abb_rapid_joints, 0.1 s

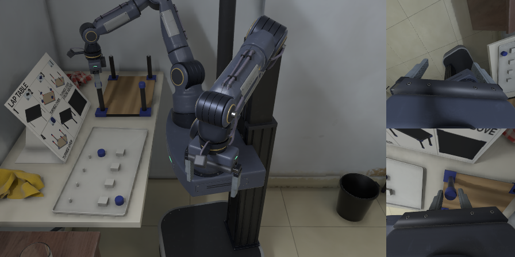R joints 54 23 52 100 -41 69 7, 424 -347 159, 0 0 -100, 8 -100 0, 37. L joints 34 -29 -17 113 -21 80 2, 124 448 268, 0 0 -100, 78 -62 0, 110. Torso joints 505. Base. Camera 303 1082 918, -16 -79 -59, -98 20 0
T_ROB_R: MoveAbsJ [53.6,22.8,51.8,100.1,-40.8,69.3,7.5], vmax, fine, tool0;
T_ROB_R: g_MoveTo 37.0;
T_ROB_L: MoveAbsJ [34.5,-29.4,-16.9,112.6,-20.9,80.1,1.8], vmax, fine, tool0;
T_ROB_L: g_MoveTo 110.0;
Set_torso [504.5];
Set_base [0.0,0.0,0.0];

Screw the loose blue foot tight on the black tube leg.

T_ROB_R: MoveAbsJ [57.7,25.3,58.2,100.2,-44.1,71.4,-20.5], vmax, fine, tool0;
T_ROB_L: MoveAbsJ [34.5,-29.4,-17.0,112.7,-20.9,80.0,1.8], vmax, fine, tool0;
Set_base [0.2,0.1,0.0];
